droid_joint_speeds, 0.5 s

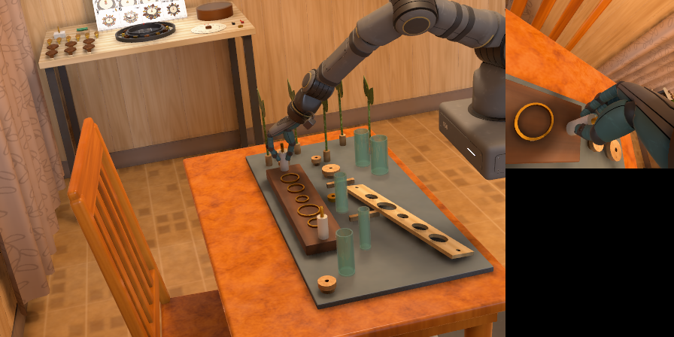R joints -20 58 -45 99 100 18 -67, 560 -149 79, -2 -3 -100, 91 -42 -1, 12, tips 13 27 104, 18 50 105, 3 53 105. Torso joints 572. Base. Camera 752 1483 845, -6 -90 -43, -99 12 -11

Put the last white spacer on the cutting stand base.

[0.00, 0.01, 0.00, -0.01, 0.00, 0.00, 0.00, 0.69, 0.000, -0.044, 0.010, 0.002, 0.031, 0.007, -0.002, 0.031, 0.009, 0.000, 0.000, 0.000, 0.000]
